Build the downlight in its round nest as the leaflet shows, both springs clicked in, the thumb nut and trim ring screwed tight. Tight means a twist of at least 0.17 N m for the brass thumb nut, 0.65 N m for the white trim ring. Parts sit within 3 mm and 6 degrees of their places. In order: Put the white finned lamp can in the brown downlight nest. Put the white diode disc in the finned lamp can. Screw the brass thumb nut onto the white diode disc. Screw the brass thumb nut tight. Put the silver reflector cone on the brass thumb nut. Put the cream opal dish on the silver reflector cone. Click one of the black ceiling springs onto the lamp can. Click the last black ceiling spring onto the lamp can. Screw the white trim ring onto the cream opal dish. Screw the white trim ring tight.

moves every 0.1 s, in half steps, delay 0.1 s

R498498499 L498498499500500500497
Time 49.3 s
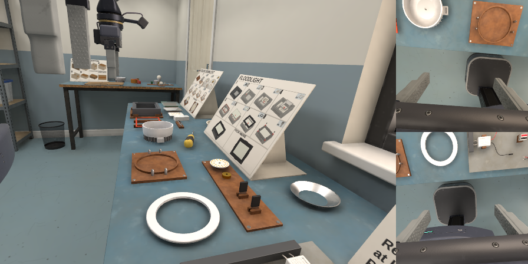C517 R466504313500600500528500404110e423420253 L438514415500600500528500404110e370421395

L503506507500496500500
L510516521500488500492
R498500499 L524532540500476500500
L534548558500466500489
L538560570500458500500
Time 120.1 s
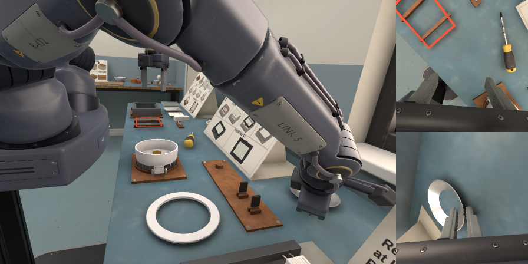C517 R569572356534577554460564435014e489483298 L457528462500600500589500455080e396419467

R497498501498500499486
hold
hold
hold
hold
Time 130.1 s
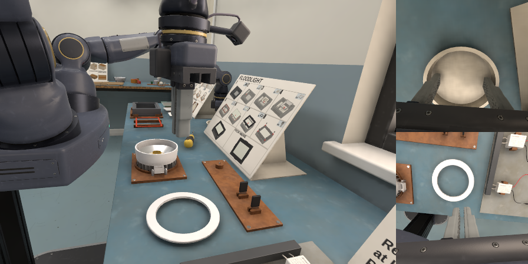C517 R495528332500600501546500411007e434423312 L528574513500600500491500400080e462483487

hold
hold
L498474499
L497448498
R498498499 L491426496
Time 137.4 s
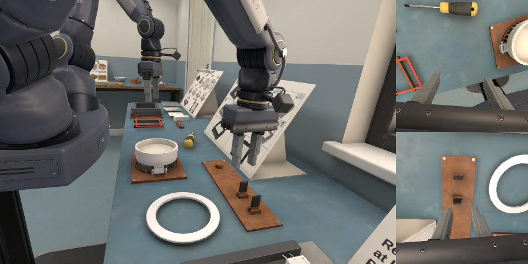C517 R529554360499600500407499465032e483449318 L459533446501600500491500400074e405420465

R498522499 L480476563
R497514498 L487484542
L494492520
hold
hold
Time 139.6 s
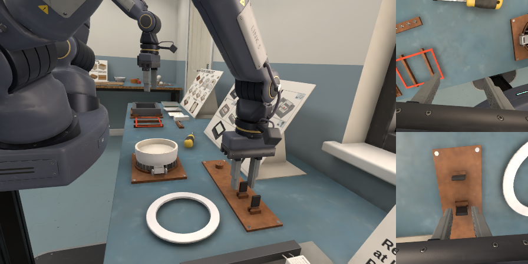C517 R530568362500600499404500471032e489456321 L454528461500600500491500400074e393420468

hold
R498500499500500500468
hold
hold
hold
hold
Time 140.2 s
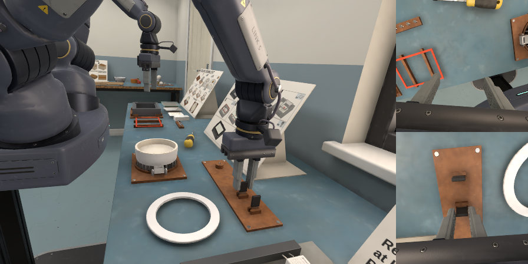C517 R530568362500600499404500471019e490456321 L454528461500600500491500400074e394419468

hold
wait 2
R498478499
R498456499
R497440501
R491436506
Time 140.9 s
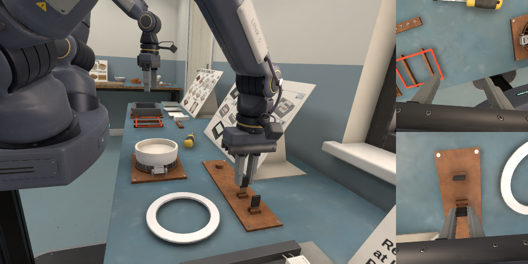C517 R530564362500600499404500471018e488454320 L454528461500600500491500400074e394419468

R470440524
R445450543
R428470563e480470520
R416488574e489478528
R407494580e493480541
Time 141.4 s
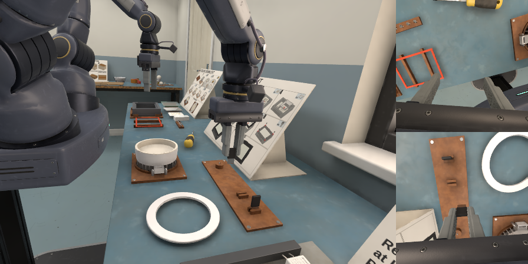C517 R520550370500600499404500471018e480444322 L454528461500600500491500400074e394420468

R408494578e495480544
R405496579e496484550
R403496578502502501500e495486554
R405494576e496488557
R403494575e496490564
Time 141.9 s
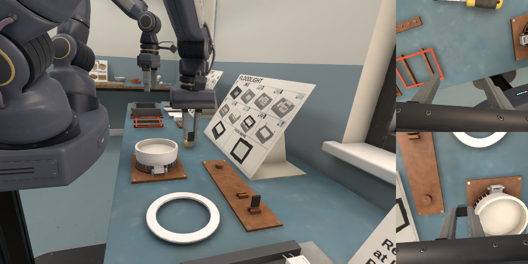C517 R495549392500600499404500472018e478438336 L454528461500600500491500400074e393420468

R403494575e489488574
R406498574e470480590
R426514559e464482591
R453532539e472494580
R479540517e484502561
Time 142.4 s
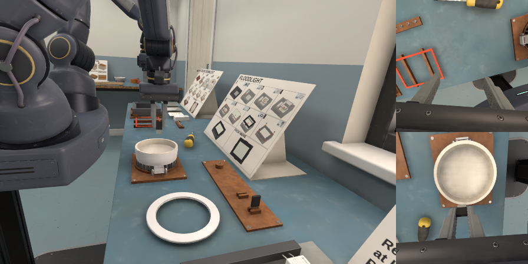C517 R470549412500600499404500472018e473434358 L454528461500600500491500400074e393420468

R493538503e489504546
R498524499e491502528
R498514499e493502517
hold
hold
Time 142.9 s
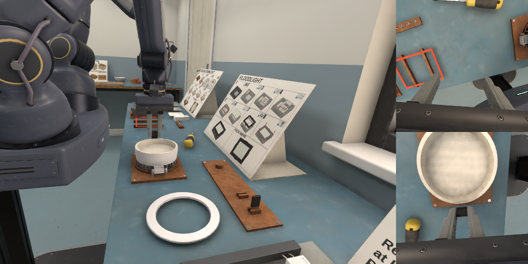C517 R468558414500600500404500472018e470435369 L454528461500600500491500400074e394420468

hold
R499500497
R501504496e496498507
R502508494e492498512 L498498499
R501510496e491500513
R499510497501500498500e493502514
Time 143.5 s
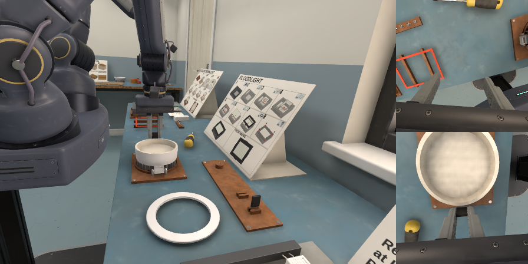C517 R468559414500600500404500472018e469435371 L454528461500600500491500400074e394420468

R498508499e493502514
R498508499e495502516
R498510499e495502516
R499510497e493502514
R498510499e493504514
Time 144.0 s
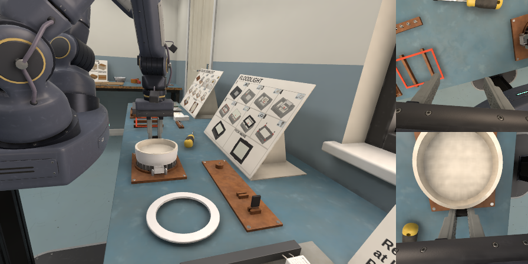C517 R468562414500600500404500472018e467435375 L454528461500600500491500400074e394420468

R498508499e495504516
R498508499e495504516
R499510497e495504516
R498510499e493504514
R498506499e495504511
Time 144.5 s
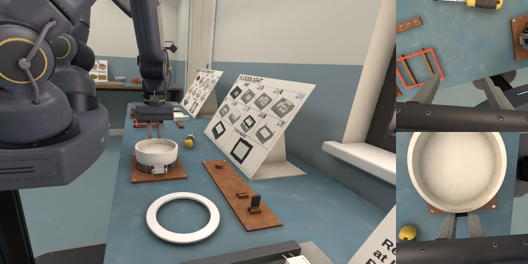C517 R468565414500600500404500472018e465436379 L454528461500600500491500400074e394420468

hold
hold
hold
R498500499
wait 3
R498498499500500500500
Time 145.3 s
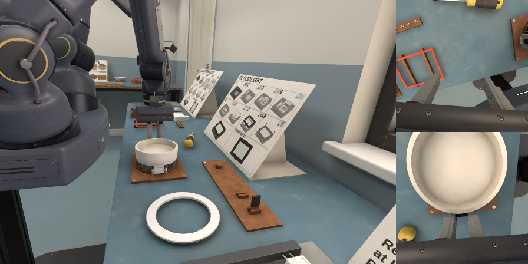C517 R468565414500600500404500472018e464436380 L454528461500600500491500400074e394420468

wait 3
R498500499500500500515
R498500499500500500512
hold
hold
R499498497
hold
hold
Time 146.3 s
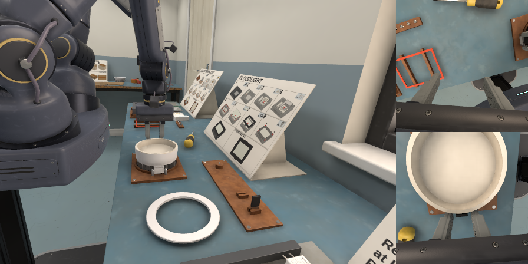C517 R468565414500600500404500472030e464436380 L454528461500600500491500400074e393420468

hold
R498482499
R499460497e479474474
R508438488e477464451
R521430475
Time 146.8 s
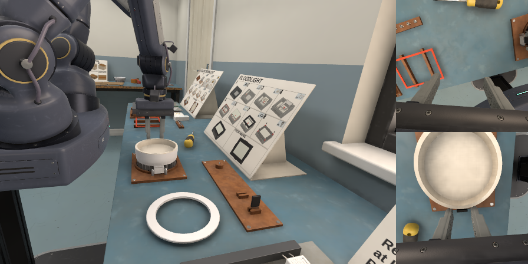C517 R468559413500600500404500472030e462433377 L454528461500600500491500400074e393420468

R550452449
R573482426500500500504
R585498415
R585502415
R583500413500500500497
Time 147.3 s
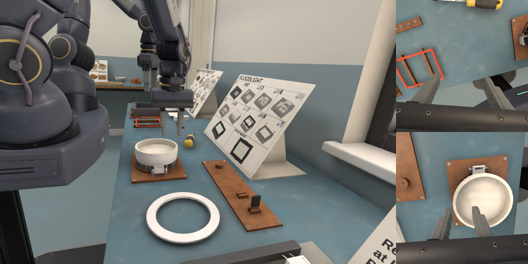C517 R486551397500600500404500472034e464428358 L454528461500600500491500400074e394420468

R582500415
R585500415
R587502411e526518443
R584502412e526522445
R583502413
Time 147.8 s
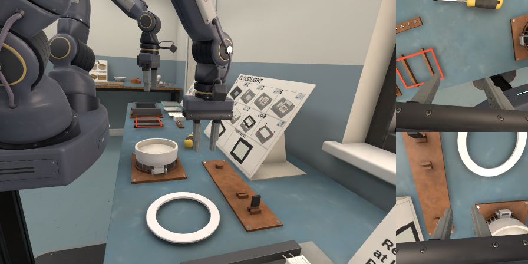C517 R509552373500600500404500472031e471432341 L454528461500600500491500400074e393420468

R582502415
R580504418
R574508424498500499504
R564516432
R535526461
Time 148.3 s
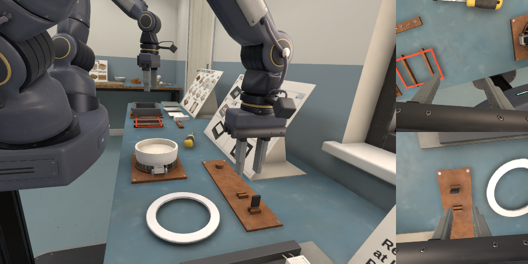C517 R531554351499600500404499472031e478439331 L454528461500600500491500400074e393420468

R513532487
R502526501501500498497
R499514502
R497504501
hold
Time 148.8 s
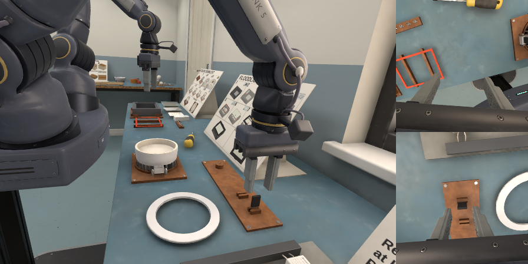C517 R534560348500600500404500472032e483444329 L454528461500600500491500400074e393420468

hold
hold
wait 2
R498508503498498499500
R496518507498496499500
R496520507500496500500
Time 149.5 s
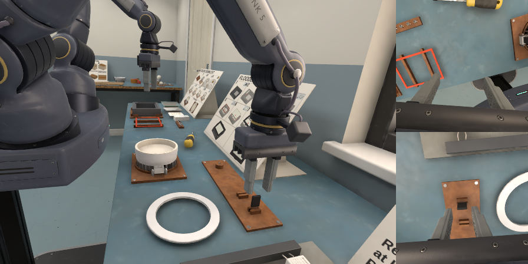C517 R534561348500600500404500471032e483445330 L454528461500600500491500400074e393420468

R498518503
R499516502
R500516500
R500514500
R497512501
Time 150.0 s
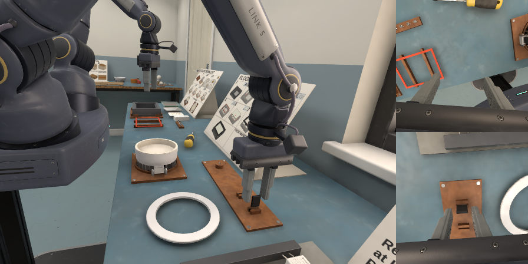C517 R534567349500600500405500470032e486448331 L454528461500600500491500400074e393420468

R497508501
hold
hold
R498498499500500500468
hold
hold
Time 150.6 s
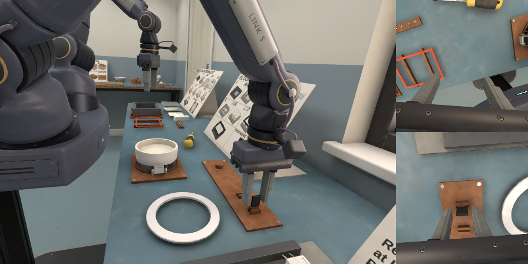C517 R534568349500600500405500470032e487449331 L454528461500600500491500400074e393420468

R497498501
hold
hold
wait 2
R498476499e489490491
R498454499e480478487
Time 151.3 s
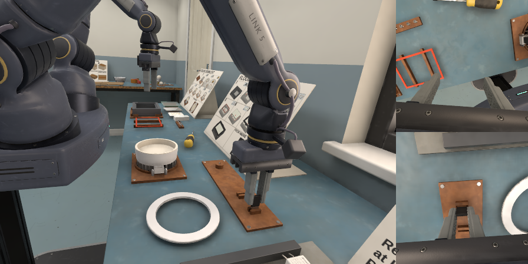C517 R534568349500600500405500470018e487449331 L454528461500600500491500400074e393420468

R497440501
R493436503500492500500
R478440512500466500500
R458452520500436500500
R445472526500416500500
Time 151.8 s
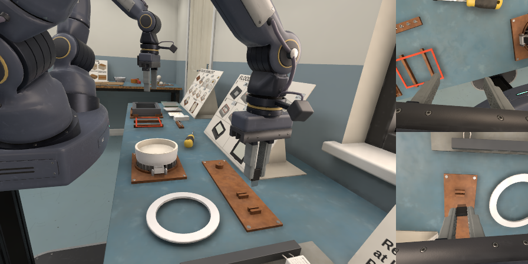C517 R531552351501600500411501454018e479440328 L454528461500600500491500400074e393420468

R439488532499404502500
R439496532499402502500
R439494532500402500500e483492482
R438494533500402500500
R436496532500400500500
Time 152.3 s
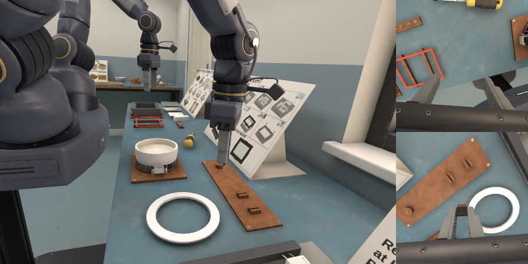C517 R515549359501600500481500402018e472435324 L454528461500600500491500400074e393420468

R435496534500400500500
R438496533502402501500
R438496533501402503500
R436496535499400502500
R438496533500402500500e499502497
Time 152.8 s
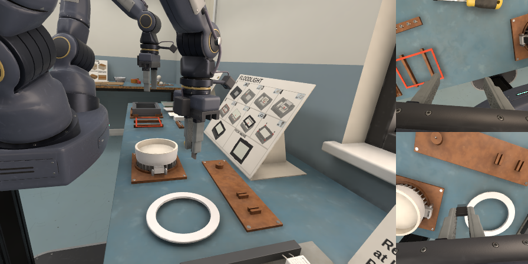C517 R497548368500600500569500428018e469433322 L454528461500600500491500400074e394420468

R439496532500404500500e501504496
R438496529500402500500e503504499
R440498530500404500500e509504504
R450514525500422500500
R465530517502444501500
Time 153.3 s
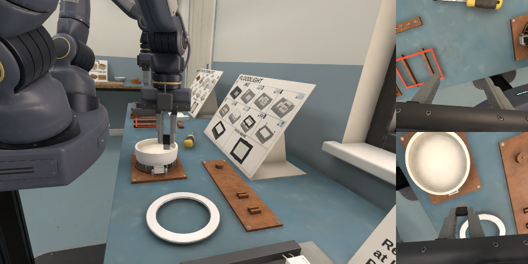C517 R482548377500600500600500509018e469434322 L454528461500600500491500400074e393420468

R479540510502470501500
R491538503500492500500
R496528499
R498514499
R499504497
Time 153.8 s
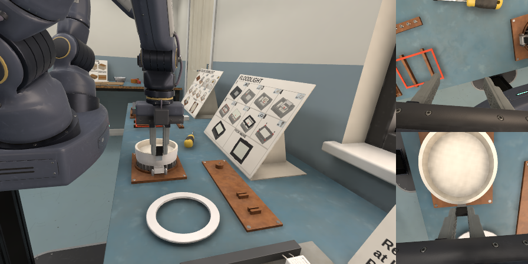C517 R478557378500600500596500528018e477439328 L454528461500600500491500400074e393420468

hold
R498500499
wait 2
R499502502
R499506502
R499510502
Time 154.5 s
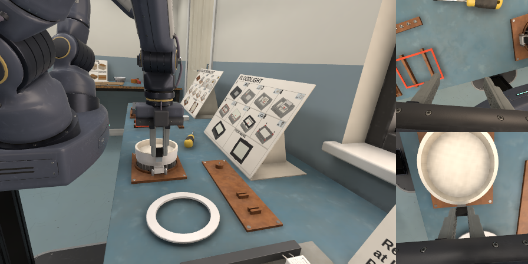C517 R478558378500600500596500528018e478440328 L454528461500600500491500400074e393420468

R498510499
R498508499
R498508499
R498510499
R498510499
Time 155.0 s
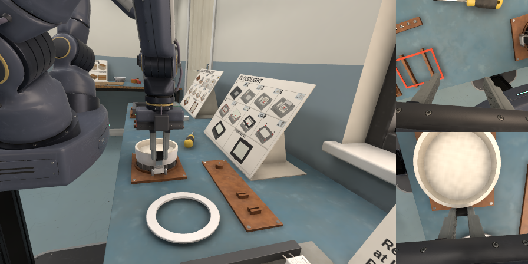C517 R478561379500600500596500528018e480441330 L454528461500600500491500400074e393420468

R499510502
R499510502
R498508499
R498508499
R498510499
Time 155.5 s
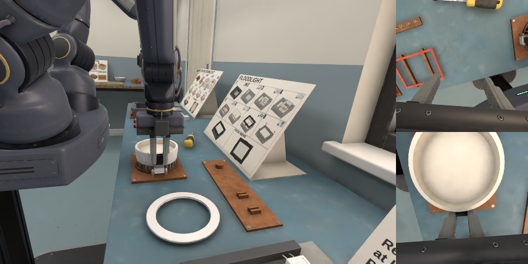C517 R478564379500600500596500528018e482443331 L454528461500600500491500400074e393420468

R498508499
R498504499
hold
hold
R498500499500500500500
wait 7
R498498499500500500514
R498498499500500500512
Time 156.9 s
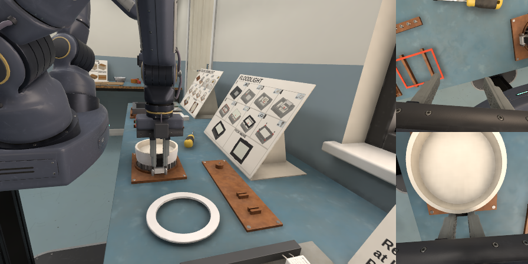C517 R478565379500600500596500528018e483444332 L454528461500600500491500400074e393420468

hold
hold
hold
hold
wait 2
R497480501
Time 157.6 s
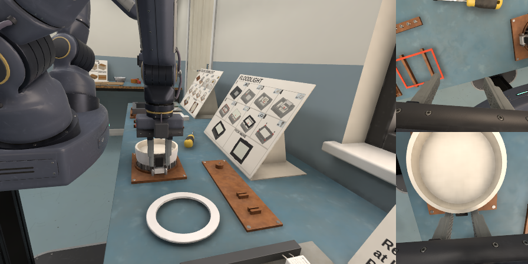C517 R478565379500600500596500528030e483444332 L454528461500600500491500400074e393420468

R499460497500498500505
R507442483500492500500
R517438463500482500519
R534468434500468500500
R549508408500456500519
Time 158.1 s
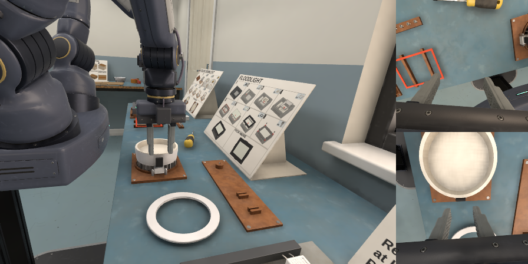C517 R480554375500600500594500534044e473437323 L454528461500600500491500400074e393420468

R555528395500450500500
R552532395500450500511
R548534402498454499500
R539536418498460499500e500532452
R523538450498476499500
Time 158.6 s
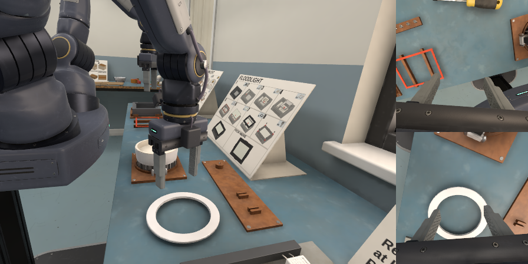C517 R494560349499600500571500571074e468441306 L454528461500600500491500400074e393420468

R508540481500490500500
R500528500
R499514502
hold
hold
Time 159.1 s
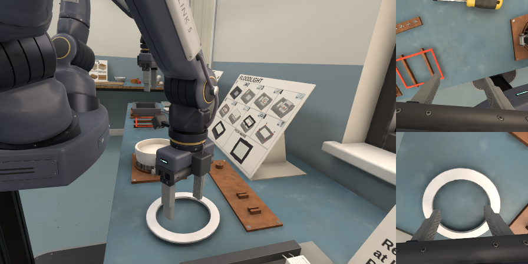C517 R497569342499600500562500578074e472448302 L454528461500600500491500400074e393420468

hold
hold
R497510501
R496520499
R497520498
R498514499499500497500
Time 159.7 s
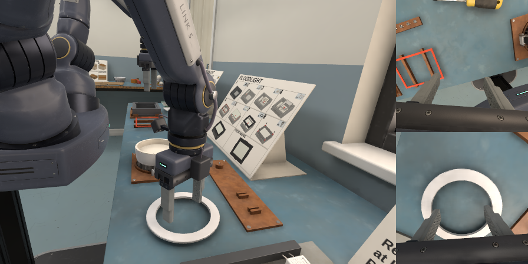C517 R497571342499600500562501578074e474449302 L454528461500600500491500400074e393420468

hold
R497502501500500500522
hold
R500500500
hold
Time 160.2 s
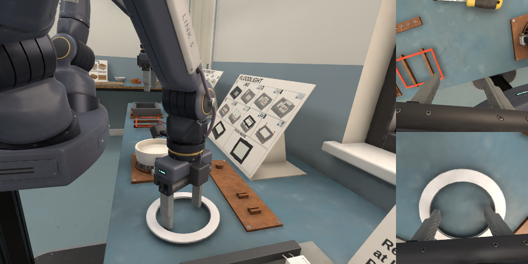C517 R497573342500600500562500578074e475450303 L454528461500600500491500400074e393420468

hold
hold
hold
hold
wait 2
R497476501
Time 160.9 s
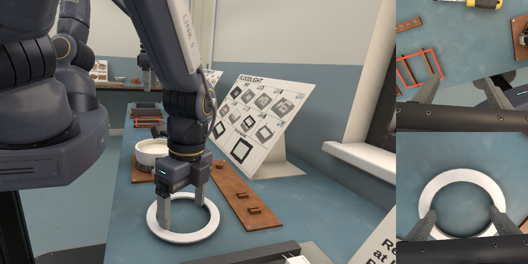C517 R497573342500600500562500578091e476450303 L454528461500600500491500400074e393420468

R497450501
R496426507500496500500
R490418522500488500500
R473436559500466500500
R457462594500444500500
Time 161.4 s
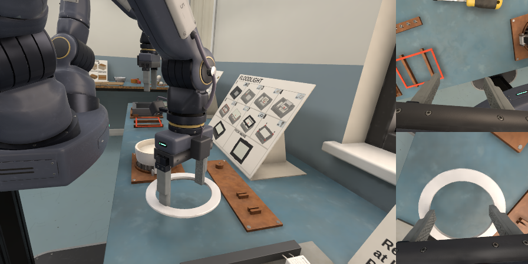C517 R496559344500600500559500581091e466441304 L454528461500600500491501400074e393420468

R448480612500432500500e540510534
R446486618500428500500
R448488616502428501500
R446488615502430501500
R447488614500432500500
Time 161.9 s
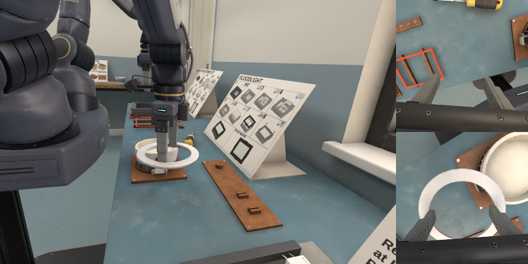C517 R484553373500600500502500600091e475442315 L454528461500600501491501400074e394420468

R452490602500438500500
R466504571502458501500
R480518535502478501500
R491520513
R498514503
